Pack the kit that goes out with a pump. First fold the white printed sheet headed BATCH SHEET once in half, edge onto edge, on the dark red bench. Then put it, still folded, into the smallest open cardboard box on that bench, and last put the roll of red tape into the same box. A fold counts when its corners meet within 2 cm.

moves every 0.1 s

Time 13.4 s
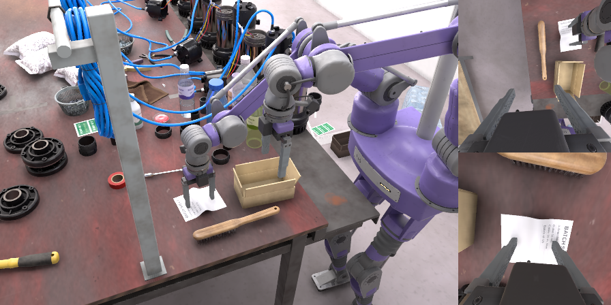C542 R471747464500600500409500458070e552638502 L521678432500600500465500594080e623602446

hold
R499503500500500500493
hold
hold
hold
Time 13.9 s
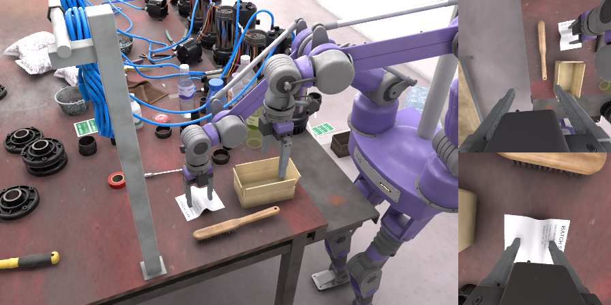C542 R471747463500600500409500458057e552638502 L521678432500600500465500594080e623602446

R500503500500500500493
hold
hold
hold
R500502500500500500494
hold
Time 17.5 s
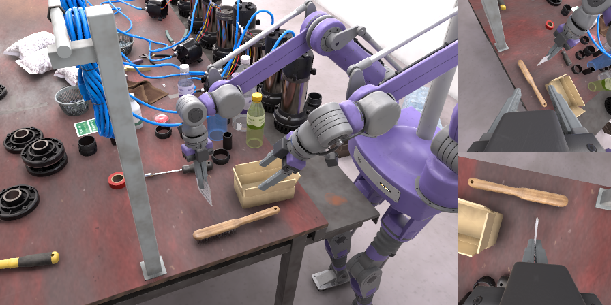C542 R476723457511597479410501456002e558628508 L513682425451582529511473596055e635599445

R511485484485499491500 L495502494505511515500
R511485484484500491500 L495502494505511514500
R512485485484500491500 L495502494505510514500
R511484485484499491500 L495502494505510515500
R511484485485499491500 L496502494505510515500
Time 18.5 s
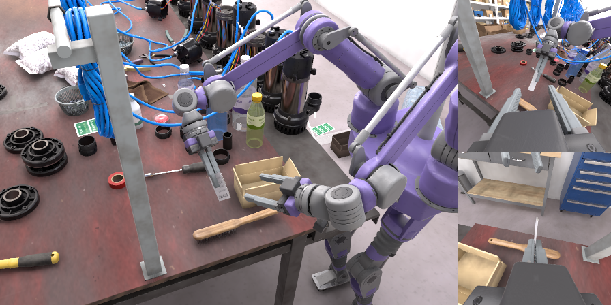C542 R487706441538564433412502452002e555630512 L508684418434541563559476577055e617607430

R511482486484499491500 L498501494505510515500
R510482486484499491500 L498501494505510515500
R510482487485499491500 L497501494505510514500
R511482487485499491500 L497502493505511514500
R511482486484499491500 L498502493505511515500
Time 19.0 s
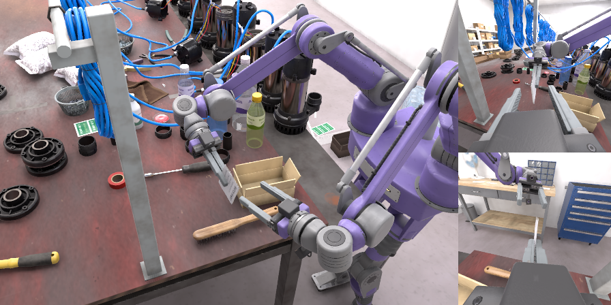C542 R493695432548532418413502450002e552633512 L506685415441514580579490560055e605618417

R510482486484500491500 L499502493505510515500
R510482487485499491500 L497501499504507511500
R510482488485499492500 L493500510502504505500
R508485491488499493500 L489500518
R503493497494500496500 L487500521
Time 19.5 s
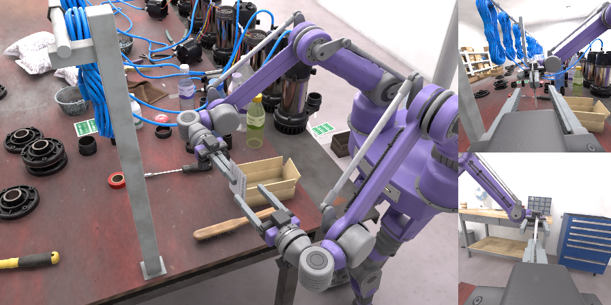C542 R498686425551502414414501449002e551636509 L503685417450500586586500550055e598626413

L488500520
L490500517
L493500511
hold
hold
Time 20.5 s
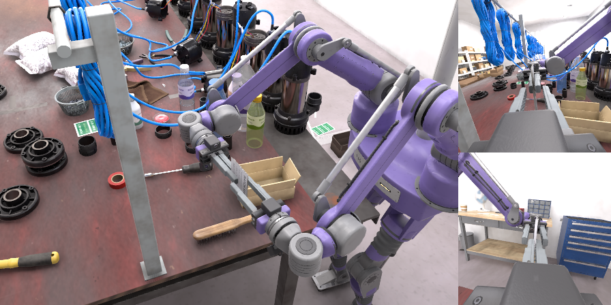C542 R499685425551500414414500449002e551636509 L500685424449500586586500551025e596625416

L499500500500500500468
R500500500499500500533
hold
hold
hold
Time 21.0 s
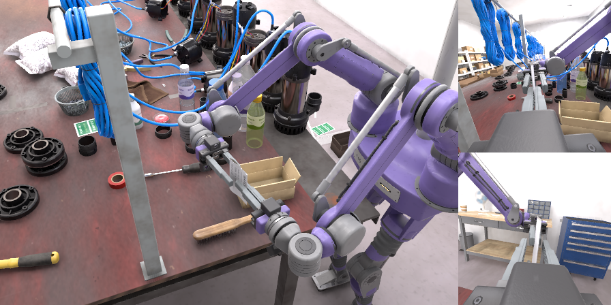C542 R499685425551500414414499449035e551636509 L499685424449500586586500551002e596625416

hold
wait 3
R498500503 L501500499
R491500516501500500500 L503500497
R483500529502501500500 L503502496499500500500
R481499533503502499500 L496508502493500497500
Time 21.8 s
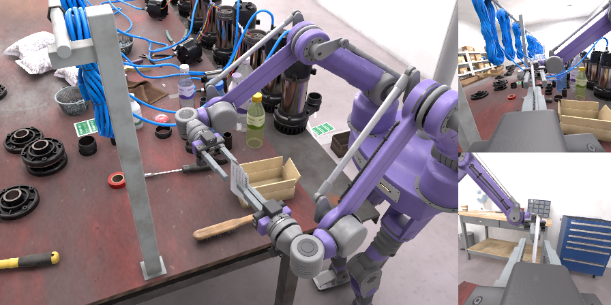C542 R495685432550501414414500450035e549637512 L500685423449500586586500551002e597625416

R485499529506504499540 L489515510487501493500
R491500525510506499540 L487518515484501491500
R495500522513508498540 L487519515484500491500
R496499520514509498527 L487519514484500491500
R497499519515510498500 L487519514484501491500
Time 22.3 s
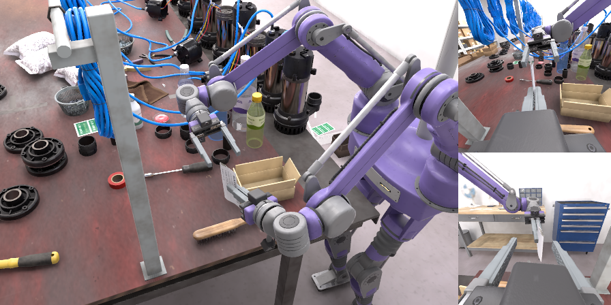C542 R490685444541514410409511460071e554628519 L494694429452528583587501550002e597622422

R497499519515510498500 L487518513484501491500
R497499519515510498500 L487518512484500491500
R497499520515510498500 L487518513484500491500
R498500520515510498500 L487518513484501491500
R497500520515509498500 L488518512484501491500
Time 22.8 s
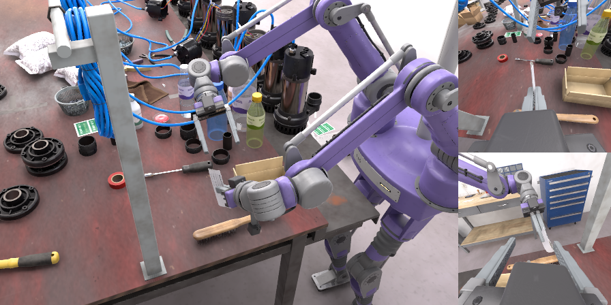C542 R489684456524540412404524485076e566616524 L487705437462562569588501548002e595621429

R497499520515509498500 L488518512484501492500
R497499520515510498500 L487517512484501492500
R498499521515510498500 L488517512484500491500
R498499521515510498500 L488517512484500491500
R497499521515510498500 L488516512485501491500
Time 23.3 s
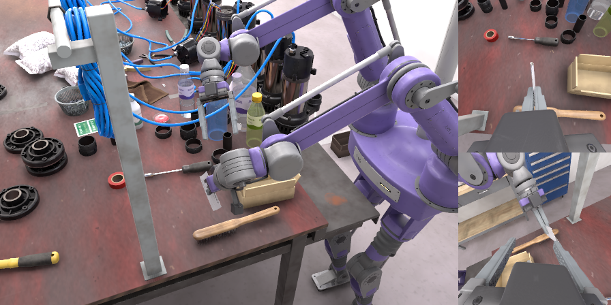C542 R488684467512561422405529508076e577609527 L481714443473583549589502546002e589624436

R497499522515510498500 L488516511485501491500
R498499522515510498500 L488516511484501492500
R498499522515509498500 L488516511484501492500
R498498522515509498500 L488515511484501492500
R498498522516510498500 L489515511485501492500
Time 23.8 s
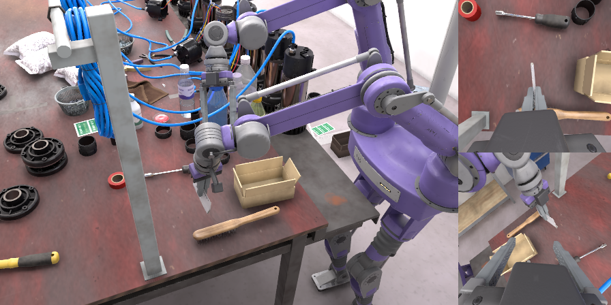C542 R487683479502581441410527534076e585605527 L474722449488597522590501544002e579634444

R499498522516510498500 L490516510486501492500
R499498522515510498500 L492517508488500494500
R499498522515510498500 L494518506491500496500
R499498523515510497500 L496519503495500497500
R499497523515510497500 L498520501
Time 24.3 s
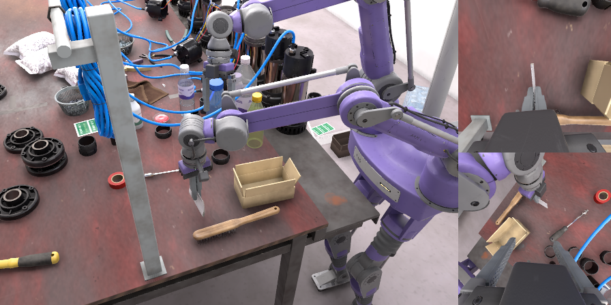C542 R486682493498595469421517559076e589603527 L470733454500600500590500544002e571648451

R499497523515509498500 L500520500
R499497522515509498500 L500518500
R500497523515510498500 L500516500
R500497522514509498500 L500515500
R499498513509505499500 L500509500
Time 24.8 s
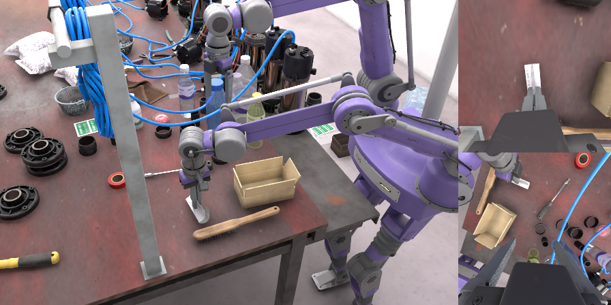C542 R486680505499600497434502575076e588604526 L470742454500600500590500544002e569652451

R499499504 L500503500
hold
hold
L498499499500501500500
L496499499
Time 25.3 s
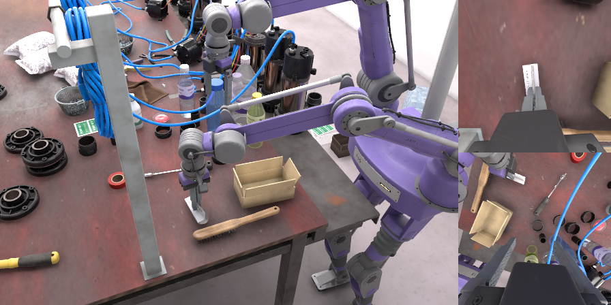C542 R486680506499600500435500576076e588604526 L469743454500600500590500543002e569653451

L495501498500501500500
L495502498
L495502498
L496502498
L498496499
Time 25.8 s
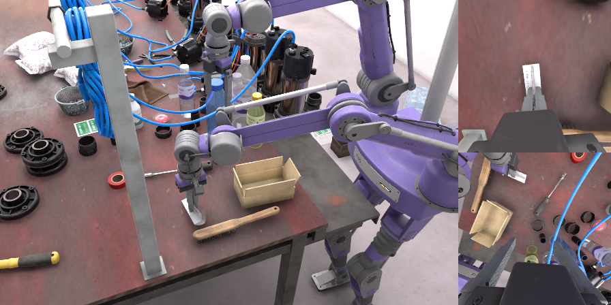C542 R486680506499600500435500576076e588604526 L467744452500600500591500543002e567657451

L501490501500500501500
L503490502497500505500
L505494502495500510500
L505495503494500513500
L505496502493500514500
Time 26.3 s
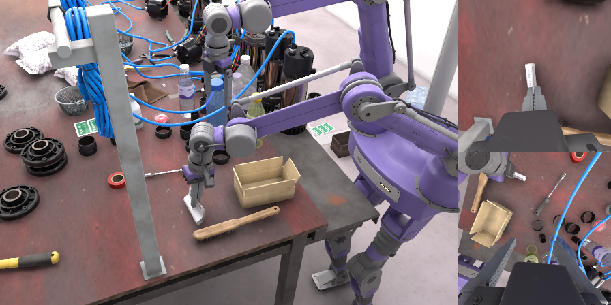C542 R486680506499600499435500576076e588604526 L469739454484599493589517542002e573643452

L504499502492500514500
L503502502493500513523
L504502502496500508500
L505502502499500503540
L506502503500500501537
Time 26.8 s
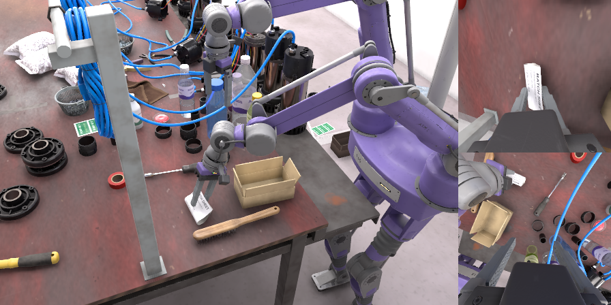C542 R486680506499600499435500576076e588604526 L471740455469594486585534540034e579634454

L507502504500500500540
L509502504500500499533
L510502504500500499524
L510502504
L509501505
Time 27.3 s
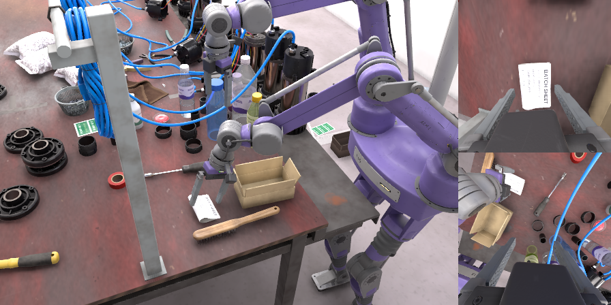C542 R486680506499600499434500576076e588604526 L476741457469594486585534540080e581631455

L508497504
L507492503
L504487502
L501483501
L500488500
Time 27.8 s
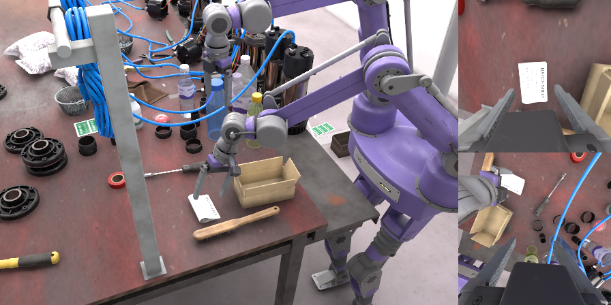C542 R486680506499600499434500576076e588604526 L478736458469594486585534540080e585627455

hold
hold
L493502497502501495464
L487503495505502489500
L485504494507502486500
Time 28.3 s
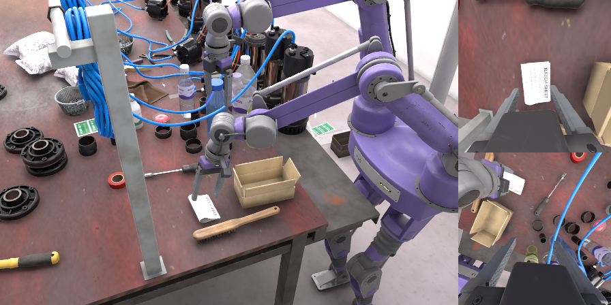C542 R486680506499600499435500576076e588604526 L476735457477597489588525540062e581631454

L485504493507502486500
L486503494506502487500
L487504494506502488500
L492511496504501492500
L498519498
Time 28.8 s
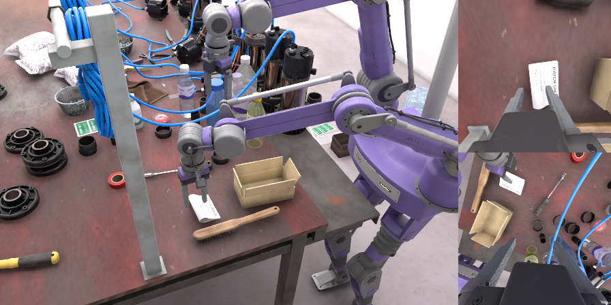C542 R486680506499600500434500576076e588604526 L469740454500600500592500538044e570651451

L500520500
R501500500 L500516501
L500512500
L500508500500500500490
L502504501
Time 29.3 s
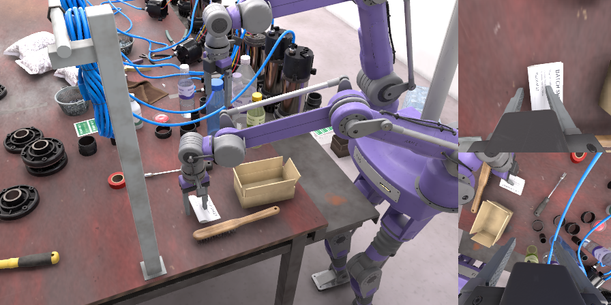C542 R486680506499600499434500576076e588604526 L469747454500600500592500538044e568655451

L505501502500500500481
L505500502
L505500502500500500490
L505500502500500500490
L505500502
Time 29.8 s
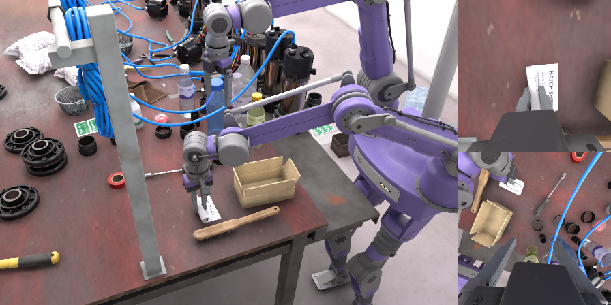C542 R486680506499600499434500576076e588604526 L472747455500600500592500538016e569651452

L503500502
L501498501500500500497
L500492500500499500500
L501486500500498500500
L501489500
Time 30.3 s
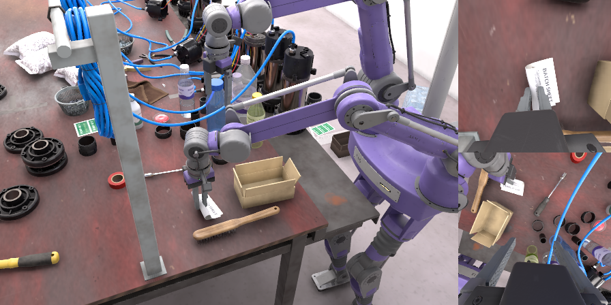C542 R486680506499600499434500576076e588604526 L472744456500600500592500540013e571649452

hold
hold
L500492500500499500500
L501484500500498500500
L502479501500495500500
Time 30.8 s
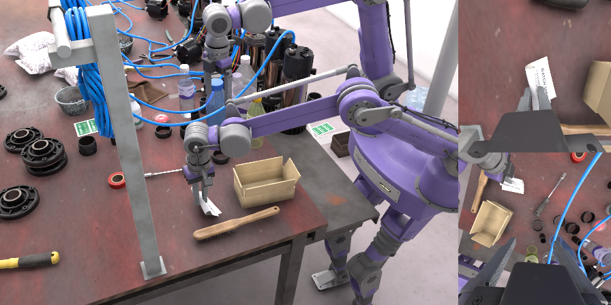C542 R486680506499600499434500576076e588604526 L473738456500600500591500542013e572646452

L503477501500491500500
L505474501500487500500
L506472502500485500500
L507471503500483500500
L509472503500483500500
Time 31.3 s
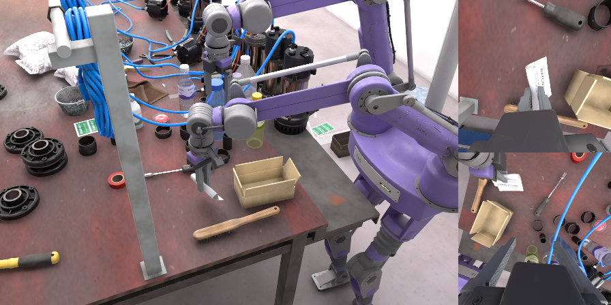C542 R486680506499600499434500576076e588604526 L475725456500600500578500563013e576638452

L513475504500483500500
L516477505500483500500
L519478506500482500500
L522480506500482500500
L524484506500483500500
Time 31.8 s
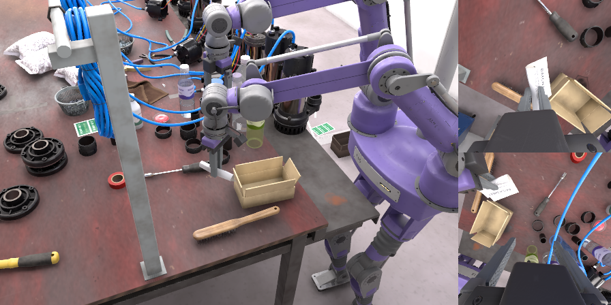C542 R486680506499600499434500576076e588604526 L485712459499600500553501585013e586625452

L525487507500483499500
L526491508501483499500
L527496509501483500500
L528499509500483500500
L528500508500483499500
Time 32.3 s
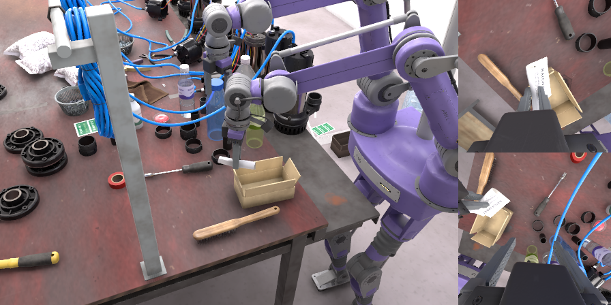C542 R486680506499600499434500576076e588604526 L500708463499600500523500597013e598615453

L528501508500483499500
L529501509500483500500
L529501509500482500500
L529501508500482500500
L529501509500483499500
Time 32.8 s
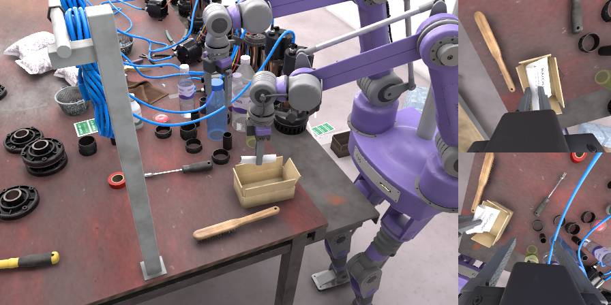C542 R486680506499600499434500576076e588604526 L517709468499600500486500599013e610607453

L527501508500484499500
L516501505500490500500
hold
hold
hold
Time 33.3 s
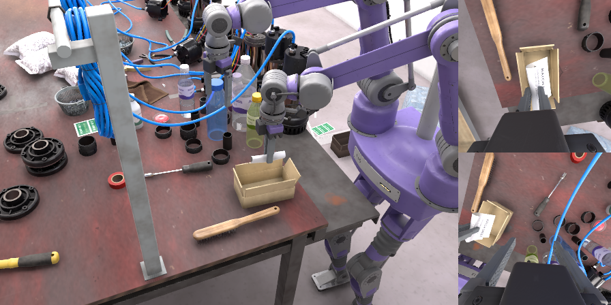C542 R486680506499600499434500576076e588604526 L523709470500600500474500597013e615605453

L501516499501501499500
L502531499
L501537499
L501538500
L501537500
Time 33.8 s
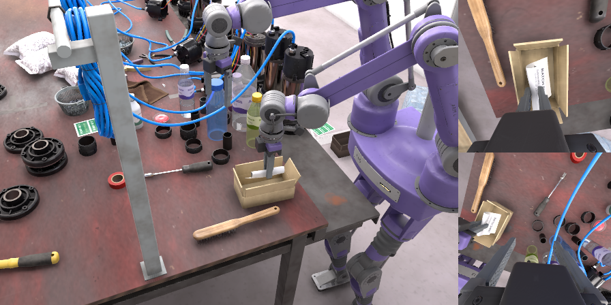C542 R486680506499600499434500576076e588604526 L524726470500600500475500597013e607609454

L500535500
L500531500
L500526500
L500521500
R498502498500501501500 L500518500500500500516
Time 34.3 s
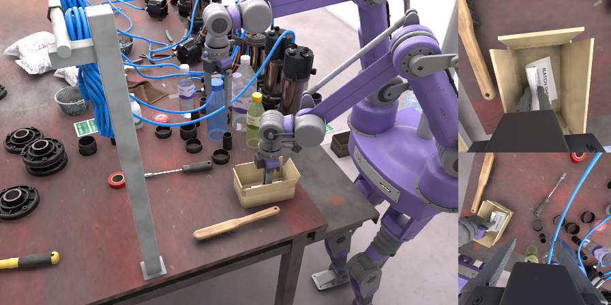C542 R486680506499600499435500576076e588604526 L524741470500600500475500597013e598615455

R487515487499506505500 L500510501
R476528475498512509500
R470534469498514510500
R469534469497514511500 L500495500
R468533471497515511500 L500484500
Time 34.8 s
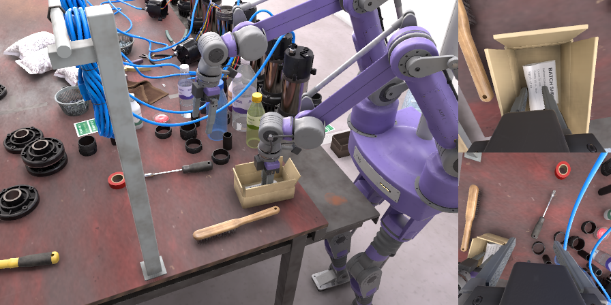C542 R472696492482598498454493589076e581607522 L523741470500600500475500597029e597616456

R467531474497515511500 L500473500
R464530479498514511500 L500464500
R459529485498514512500 L500459499
R455528489497515512500 L501457496
R453526492497515511500 L503458492
